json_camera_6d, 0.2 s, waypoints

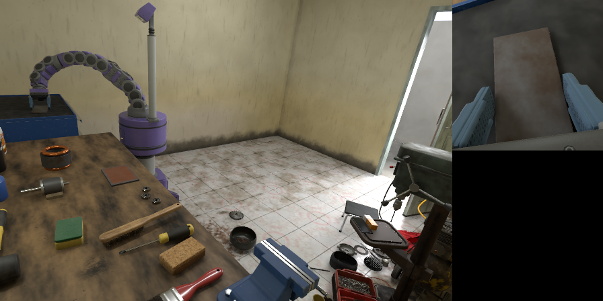R -1139 -267 1607, 29 89 -36, -88 10 -47, 78. Base. Camera 932, 9 -93 -36
{"arm": {"position": [-1.139, -0.267, 1.607], "rotation": [0.383, -0.450, -0.807, -0.876, 0.099, -0.471], "gripper": 0.078}, "base": [0.000, 0.000, 0.000]}

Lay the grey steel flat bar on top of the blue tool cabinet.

{"arm": {"position": [-1.141, -0.262, 1.610], "rotation": [0.382, -0.454, -0.805, -0.877, 0.096, -0.470], "gripper": 0.068}, "base": [0.000, 0.000, 0.000]}
